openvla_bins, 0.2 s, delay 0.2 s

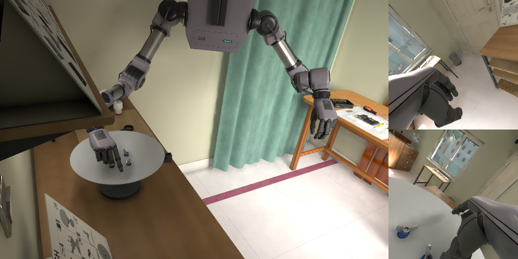R -302 131 1072, 9 95 28, 61 17 -78, 68, tips 15 -9 124, 26 103 125, 5 44 74, -11 40 66, -27 38 59. L 478 16 1153, -9 86 50, -15 -51 85, 23, tips 15 -28 124, 22 -66 125, 5 -65 125, -11 -40 66, -27 -38 60. Base. Camera 857, 9 -86 -50

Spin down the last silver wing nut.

143 129 129 128 128 128 190 128 127 128 128 128 128 128 128 128 128 128 128 128 128 128 128 128 128 128 128 128 61 128 128 128 128 128 128 128 128 128 128 128 128 128 128 128 128 128 128
